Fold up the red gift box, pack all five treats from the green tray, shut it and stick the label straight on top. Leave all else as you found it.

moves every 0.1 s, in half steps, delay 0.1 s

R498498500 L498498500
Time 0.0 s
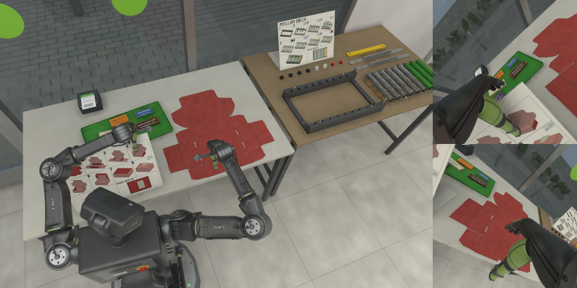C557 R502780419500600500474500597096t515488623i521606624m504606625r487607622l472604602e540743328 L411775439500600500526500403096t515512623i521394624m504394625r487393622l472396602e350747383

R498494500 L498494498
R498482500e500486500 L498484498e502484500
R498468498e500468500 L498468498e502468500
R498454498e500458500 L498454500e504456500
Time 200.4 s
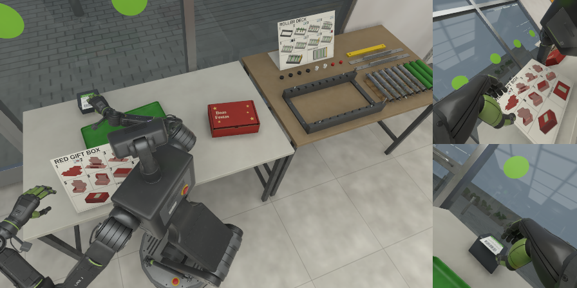C557 R338800511449569551451428549036t515521624i521572625m504572625r487573622l473575609e451796472 L348758356521579558474562426052t515486624i521419625m504419625r488419622l473417609e370784274

R478562520524500524500t500502500i500499500m500500501l500497500e480530464
R460542538520500520500t501508498i500496499m500498499e450506472
R458526540512500512500t501515497i500492499m500496499e440490480
R464512532506498506500t500499500i500501500m500499500r500496500l500496500
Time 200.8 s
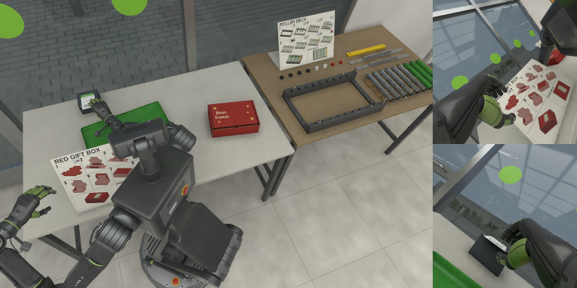C557 R333810516441553560463415538030t515526624i521570625m504572625r487569622l473572609e446800467 L347758356521579558474562426052t515486624i521419625m504419625r488419622l473417609e370784274

R480500520t500501500i500499500m500498500l500495500
Rt499497502i500498501m500496501r500494500l500495500
Rt500500501i500497500r500494500l500495500
Rt500500501i500497500m500496500r500494500l500494500
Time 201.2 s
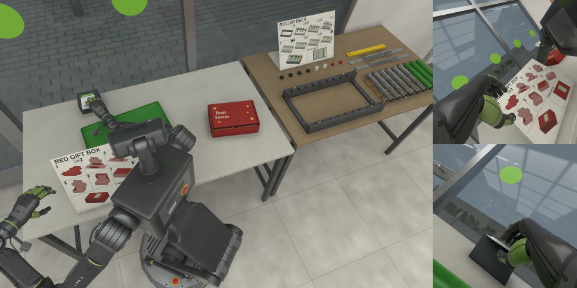C557 R327812521439550561464413535022t515530623i521566625m504568625r487565622l473567609e439797466 L347758356521579558474562426052t515486624i521419625m504419625r488419622l473417609e370784274

R502498500t500503500i500496500m500494499r500494499l500494500
Rm500495500r500494499l500494500
Rt500503500i500496500m500495500r500494500l500494500
Rt500503500i500496500m500496500r500495500l500494500 L502498500
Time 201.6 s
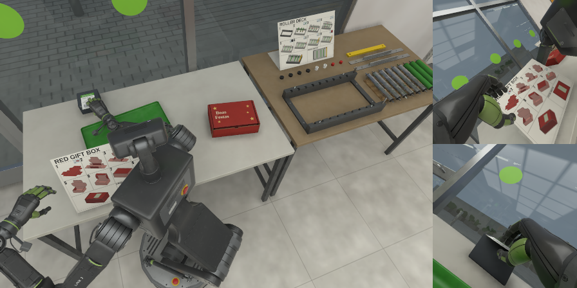C557 R328812521439550561464413535014t515533624i521561625m504561625r487556621l473559610e439797466 L347758356521579558474562426052t515486624i521419625m504419625r488419622l473417609e370784274

Rt500503500i500496500m500495500r500495500l500495500
Rt500503500i500496500m500495500r500500499
Rt500504500i500495500m500495500
Ri500495500m500495500r500501500
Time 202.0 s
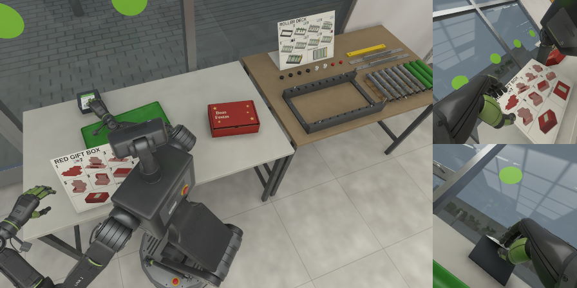C557 R328812521439550561465413535006t516536624i521557625m504556625r487553622l473553610e439797466 L347758356521579558474562426052t515486624i521419625m504419625r488419622l473417609e370784274

Rt499504500i500495500m500500499
Rt500504499i500498499m500498499l500498500
Rt501512496i499494497m500496498r501498499
Rt502519492i499490495m501493497r501497499
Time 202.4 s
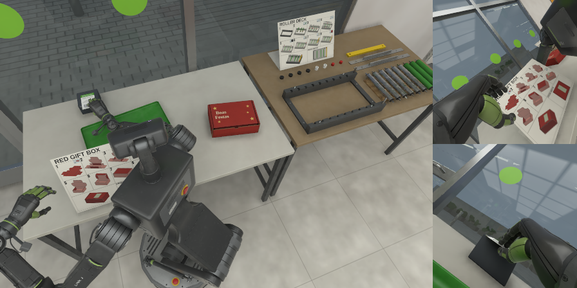C557 R328812521439550561465413535003t515537625i521555626m504555626r487555622l473553610e439797466 L347758356521579558474562426052t515486624i521419625m504419625r488419622l473417609e370784274

R502490500t502519492i499488495m501492497
R502474500500500500500i499487495m501491496r500498499l500499500
R504458498t502515494m500493497
R506446496i499487495
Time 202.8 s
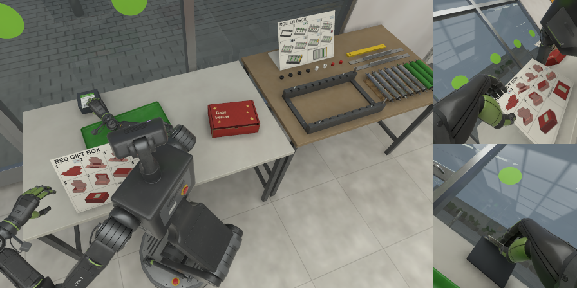C557 R327809521439550561465413535000t516542623i521554625m505553625r488552621l473551610e440797466 L347758356521579558474562426052t515486624i521419625m504419625r488419622l473417609e370784274

R512434490
R518418482500498500500i499488495
R530420464500492498500t501510496i499490496m500497499e542490532
R542436440498482496500t501507497i499492496m500498499r500501501e564488540
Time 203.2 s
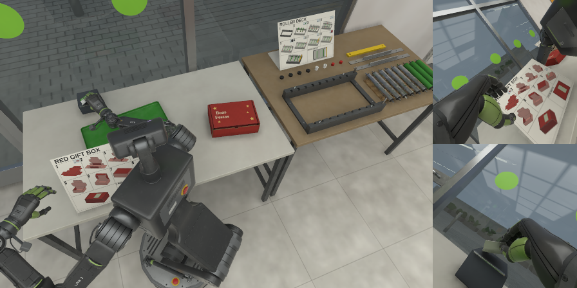C557 R329796519438550561464413535000t516544622i521553625m504551624r488551620l473550610e444797469 L347758356521579558474562426052t515486624i521419625m504419625r488419622l473417609e370784274

R552456422496472496500t501508497i499491496e576486540
R554470412496466494500t501510496i499490496m501497498e580478538
R554478406498464494500t502512495i499489495m501496498r500499499e576470538
R552484402496464494500t502513495r500498499
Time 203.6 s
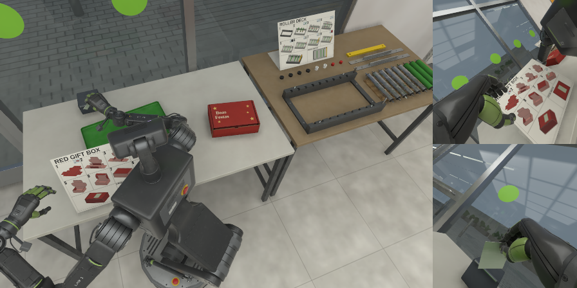C557 R339786503430553548456415529000t515543622i521553625m504552625r488552621l473550610e459793477 L347758356521579558474562426052t515486624i521419625m504419625r488419622l473417609e370784274

R552484402496464492500
R550478408496462492500i499489495
R550478410496462492500
R548486410496464492500
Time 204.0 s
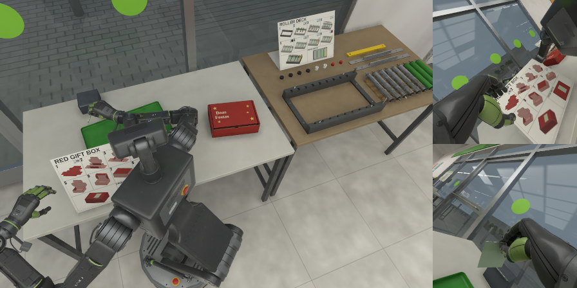C557 R349782481423558528445419518000t516544622i521553625m505552625r488550620l473550610e473785484 L347758356521579558474562426052t515486624i521419625m504419625r488419622l473417609e370784274

R536492432496472496500
R516496470
R504498496
Rt501507498i499491497m500497499r500501501
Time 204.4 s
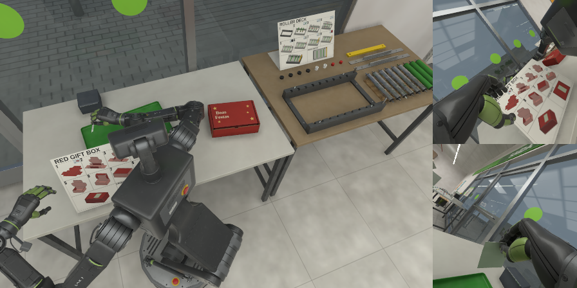C557 R357780467422561512440421509000t516544622i522552625m505552625r488550620l473550610e480779487 L347758356521579558474562426052t515486624i521419625m504419625r488419622l473417609e370784274

hold
B499498498
Rr500499500 B495493492
Rt502509497i498491496m500496498l500499500 B490486483
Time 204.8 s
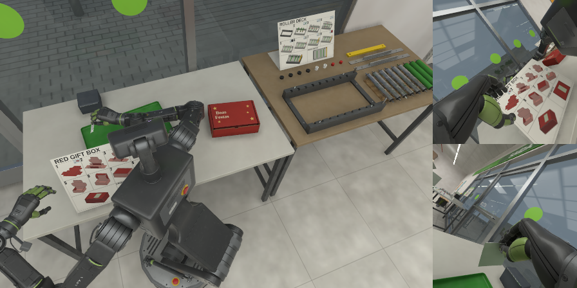C557 R357780468422561512439421509000t515543623i522552625m504552625r488551621l473550610e482779488 L347758357521579558474562426052t515486624i521419625m504419625r488419622l473417609e370784276

B485478474
B481471465
B476465458
B472460452
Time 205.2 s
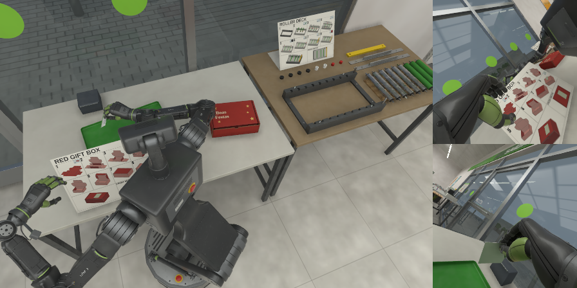C557 R377780482423561519441421514000t515543623i520552625m504552625r488550621l473549610e507779491 L359758372526579556468562428052t515486624i521419625m504419625r488419622l473417609e374784291

B468456446
B465452440
B462448435
B460445432
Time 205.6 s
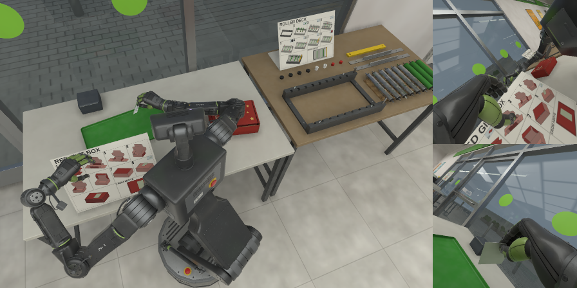C557 R420780503427561531444421524000t515543623i520552625m504552625r488550621l473549610e551779490 L383758398535579551456562435052t515486624i521419625m504419625r488419622l473417609e386784316

B458443430
B457443429
B458443429
B458444430
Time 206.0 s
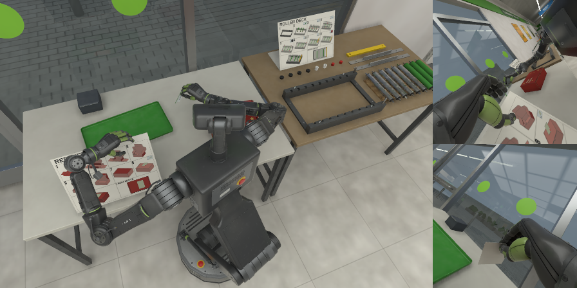C557 R470780518434561544449421534000t515543623i520552625m504552625r488550621l473549610e590779483 L415758421544579543445562444052t515486624i521419625m504419625r488419622l473417609e400784337

B460445433
B462448436
B465451440
B468455445
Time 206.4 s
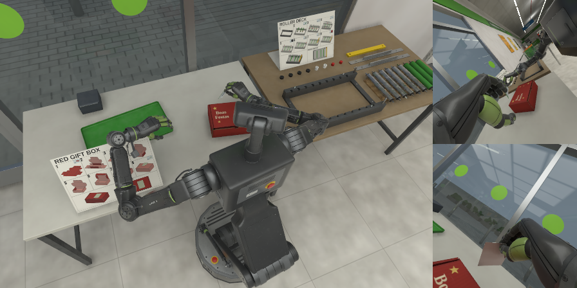C557 R528780524444561556457421543000t515543623i520552625m504551625r488550621l473549610e638779465 L454758440552579534435562456052t515486624i521419625m504419625r488419622l473417609e422784361

B471460451
B475466458
B480472466
B486478474
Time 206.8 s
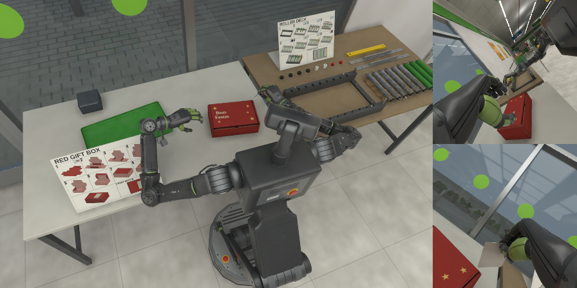C557 R571780520453561564464421549000t515543623i520552625m504551625r488550621l473549610e670779446 L485758448556579526429561466052t515486624i521419625m504419625r488419622l473417609e441784375

B491485482
B495493491
hold
hold
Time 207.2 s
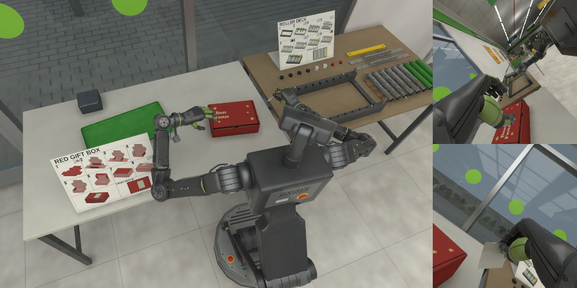C557 R587780517457561567467421551000t515543623i520552625m504551625r488550621l473549610e682779437 L497758450557579522427562471052t515486624i521419625m504419625r488419622l473417609e449784380

hold
Ri500490496r500499500
hold
hold
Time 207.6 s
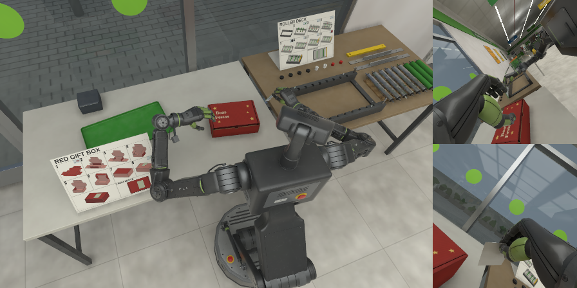C557 R586780517457561567467421551000t515543623i520552625m504551625r488550621l473549610e682779437 L496758450558579522427562470052t515486624i521419625m504419625r488419622l473417609e449784380

hold
hold
R466498486504500502500 L502516544496498508500i500501500m500501500r500504500l500504500
R434500476508500504500 L504534592492496516500t500491499i500505500m500503499r500506500l500506500
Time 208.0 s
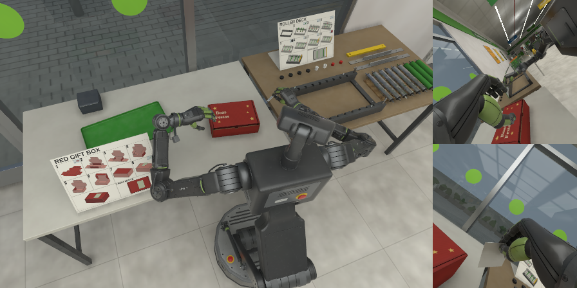C557 R586780517457561567467421551000t515543623i521552625m504552625r488549621l473549610e682779437 L496758450558579523427562471052t515486624i521419625m504419625r488419622l473417609e449784380

R418504472508502506500r500499500 L506540614492496520500t500495500m500505500r500504500l500503500
R416504472508502506500 L508538614492496520500t500496500i500505500m500505500r500504500l500504500
R416504470508500506500t502510496i499489495e422558512 L508536610492496522500t500498500i500504500m500504500r500503500
R418502470510500506500e422552508 L506536606492494522500t500495500m500501500r500504500l500505500
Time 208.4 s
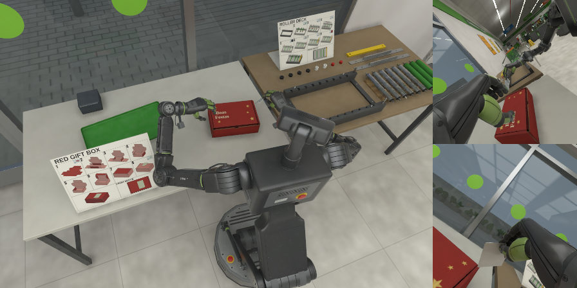C557 R570781512455556570470417547000t515543623i521552625m504551625r488549621l473549610e668793440 L497766472547587518421550465042t515481624i521424625m504424625r488424622l472422609e452780397

R420500468510500506500 L510532606494494522500t501482497i500508499m500504499r500503500
R422500468508500506500 L514532606494496520500t500497500i500504500m500505500r500504500l500504500
R420508470508500506500 L512532608492496520500t500500501i500503500
R416514472508500506500e414540484 L510536608492494522500t500502500m500499500
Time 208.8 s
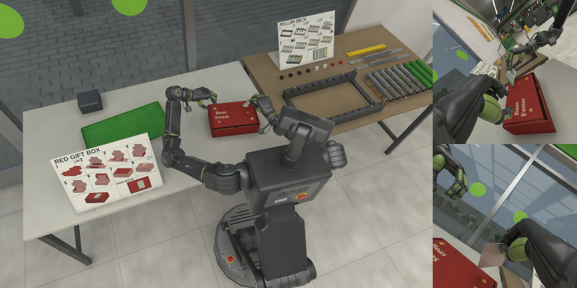C557 R552781506453549574474413542000t515543623i522552625m504552625r488548621l473549610e651804441 L498774495533594513415535460025t516470623i521431625m504428625r488429622l472427609e459774417

R422518472508500504500e422532482 L510534602494494520500t500491498i500504499m500501499
R432516470508502504500e432528478 L510530596494496518500t500501500i500499500m500499500
R454510476506500504500e452518482 L508520568496498514500t500498500i500501500m500502500
R482502488 L506508530500498508500t501494499i500503500m500503500
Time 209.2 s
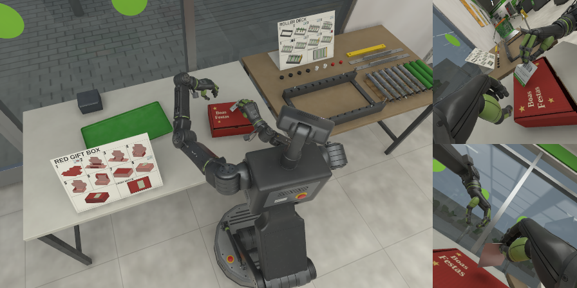C557 R535785501453543577477410537000t515543623i522552625m504552625r488548621l473549610e634812436 L500783517520598508413521456022t515469623i521433624m504430624r488431622l472429609e473763435

L502500506502498504500t501489497i500506499m500504499
R502498498 Lt499506501i500498501m500500501
Rt503511496m500496498r500499500 Li500496501m500499501
R500498502498508504500
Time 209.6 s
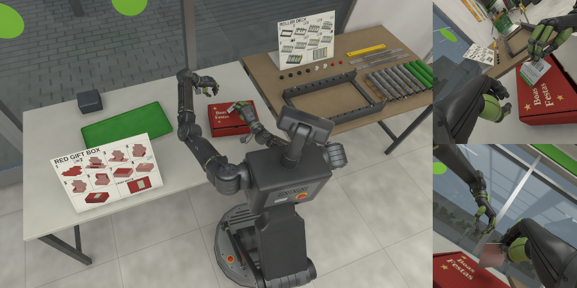C557 R532786499452542577478409535000t515543623i522551625m504552625r488548621l473549610e632812435 L500784521516598507412518455015t516464622i521436624m504432624r488431622l472429609e476759438

R498500506494520512500
R494500508492528518500
R492496508494530520500
R494496508494530520500
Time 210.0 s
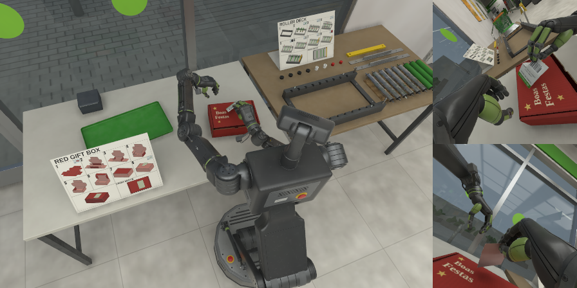C557 R532786501458541581489409541000t516543623i522552625m504550625r488547621l473549610e624815430 L500784521516598507412518455028t515474624i521431625m504431625r488431622l472429609e476760438

R494498510492530520500e436500486
R494498510492530520500e444490504
R494496510494528520500e448484514
R498496506496522514500t503512495i498488495m500498499r500499500e462486512
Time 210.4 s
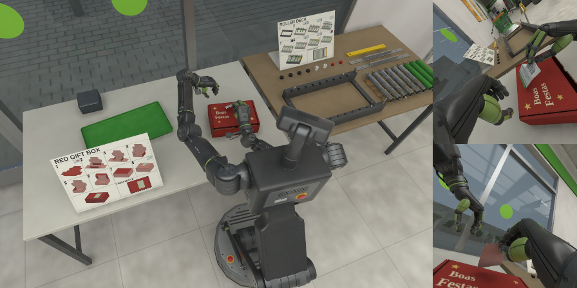C557 R530786503471541587512412545000t516543623i522552625m504550624r488547621l473549610e610816427 L500784521516598507412518455028t515474624i521431625m504431625r488431622l472429609e476760438

R500496502
hold
Rr500499499
hold
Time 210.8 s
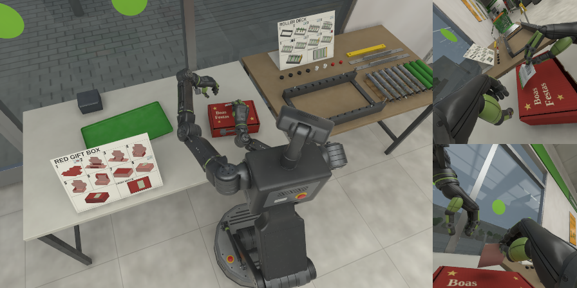C557 R530785504477540588522414545000t516543623i521552625m504550624r488546621l473549610e605814429 L500784521516598508412518455028t515474624i521431625m504431625r488431622l472429609e476760438

R500508498500502500500e500498508
R498522496500504500500t503513495i499487494e502494516 Lt500499500i500502500m500501500r500502500l500501500
R500528490500504500500t503514495i499486494e510494520 Lt501497500l500502500
R508522482t503514494i498486494e518494518 Lt501491498i500505499m500502499r500503500l500504500
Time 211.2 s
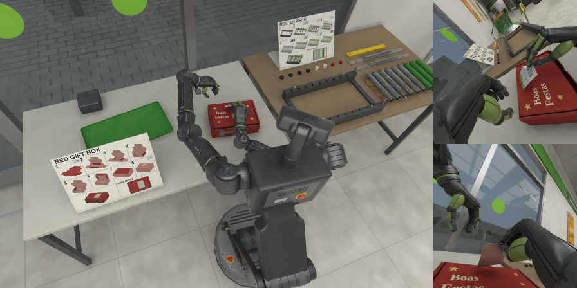C557 R530789504479541589523414545000t516543623i522551625m504550624r488546620l473549610e606813430 L500784521516598507412518455027t515474624i521432625m504432625r488432622l472429609e476760438

R512522478m501497499e520500510 L522512488498506506500t501494499i500503499
R514524480t503514494 L552534472496516512500t501485496i500508498m500505499r500504500l500504500
R514528482 L572550462494522516500t500501502i500501501m500503501
R512528486i499485493 L574552460494524518500t499506502i500498501m500500501r500502500
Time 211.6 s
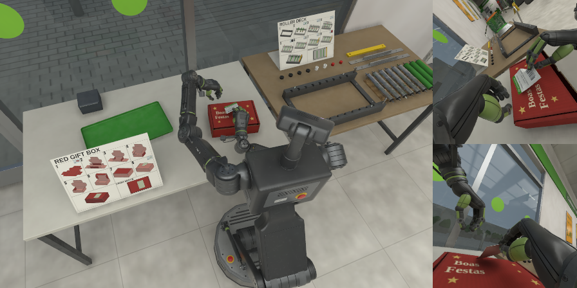C557 R532794500479540589523414545000t515544623i521552625m504550625r488546620l473549610e610814432 L506789517511599505408512462010t516462622i521439624m504435624r488436622l472434609e477763438

R510530490 L578548474494520514500t500497499i500503499m500501499
R510532494 L582536496496514510500t500503500i500500501m500501500
R508524496 L574530506498508506500i500500501
R506510498 L556530504498506504500i500498501
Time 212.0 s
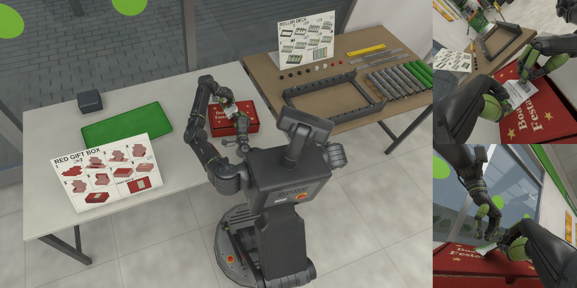C557 R533801498479541589523414545000t516544623i527548624m504550625r488546620l473549610e612815429 L523799514501600500404501474013t515466623i521438625m504436625r488437622l472435609e483768439

L530534496
L512534492
R498496498t502507498i495493497m500499500 L500528492i500498500
R498494498t499500500i499499500m500501501 Li500496501
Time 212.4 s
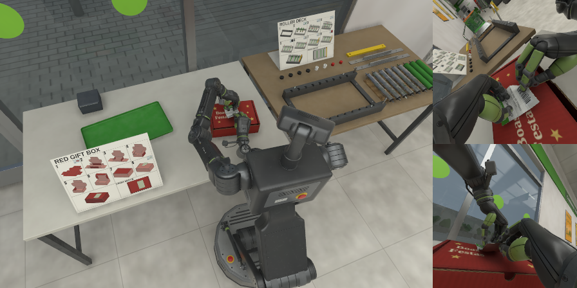C557 R534802498479540589523414545000t517544623i528550625m504548624r488546620l473549610e613815429 L529805513501600500403501476015t515469624i521441624m504437625r488437622l472435609e487771440

R498494500t499498500i500499499m500504501r500503500l500503500
R500496500t499496499i501501498m500506500r500505500l499505500 L498510498i501495501
Rt499489500i501509499m500512500r499515501l500513500 Lt500497500i500498501m500501500
Rt499487500i496514500m500513500r500513501l500512500 Lt500493499i500501500m500502500
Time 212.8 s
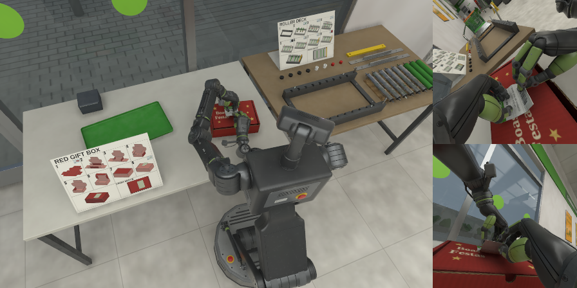C557 R533801498479541589523414545000t516540623i528552624m504553625r488549620l472553610e613815429 L528806513501600500403501475016t515469624i521439624m504437625r488437622l472435609e487772440

Rt499486501i495511501m500509501r500511501 Lt501489497i500504499m500503499
Rt499490501i496504501r500506501l500506500
R502498496i497500501l500503500 Lt500498500i500501500
R502500488i498499500 Lt499510503i500495502m500497501
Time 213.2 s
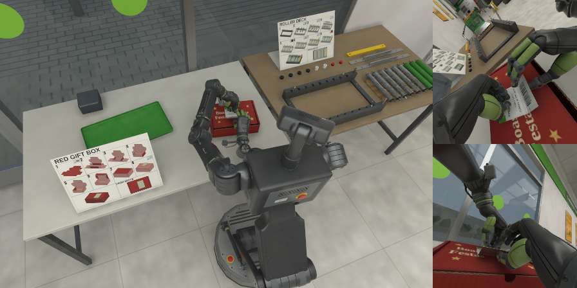C557 R534801498479541589523414545024t514525624i524564625m504564625r487563621l473565610e613815429 L528806513501600500403500476003t516459621i521442624m504440624r488437622l472435609e487772440

R504500480t501499500i498499500 Li500493502m500496502
R504496472t502502500 Li500492502
R506494468t502504500i499500500 Lt499507501
R506490466t501506499 Li500496501
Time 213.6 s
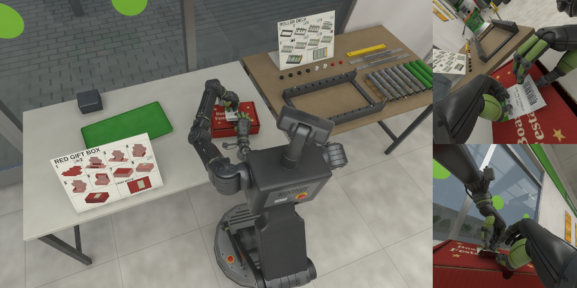C557 R534802494479541589523414545027t515521625i521563625m504564625r487564622l473566610e614816427 L528806513501600500403501476015t516467624i521437625m504437625r488437622l472435609e487772440

R506486468t501507499 Lt498504501i500497501
R504488476t501508499 Lt498503501
Rt501509499
Rt501509498 Li500499500
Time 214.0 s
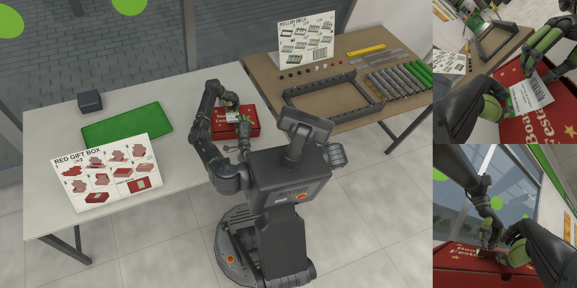C557 R535800490479541589523413545024t515525625i521563625m504564625r487564622l473566610e614817424 L528806513501600499403501476019t516470625i521435626m504436626r488437622l472435609e487772440

Rt500509498 Lm499499501
R502494494t500508498 Lt497501500
R504492484t500508498 Li500501500
R506492474e504502496
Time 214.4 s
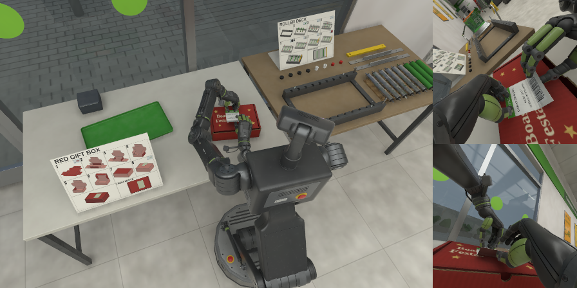C557 R535800490479541589523414545022t516527625i521563625m504564625r487564622l473566610e614817424 L528806513501600499403500476019t516470625i521435626m504437626r488437622l472435609e487772440

R506492470t500508498 Lm500499500
R504492472
R502494480 Lt496501500i499500500m501500499
Li499500500m501501500
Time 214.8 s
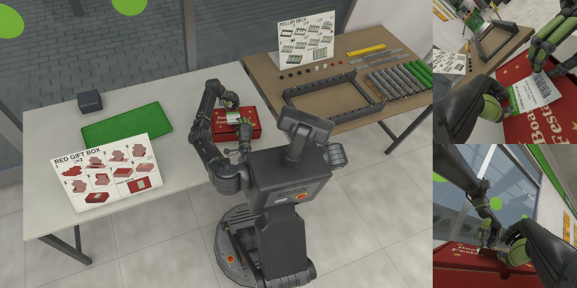C557 R536800485479540589523414545018t515531624i521563625m504564625r487564622l473566610e615818423 L528806513500600499403500476018t516470624i521436626m504436626r488437622l472435609e487772440

Rt500500501 Lm500501500
R502498500t499497501 Li500501500
Rt499496501
R502498492498498496500t500499500r500497500l500498500
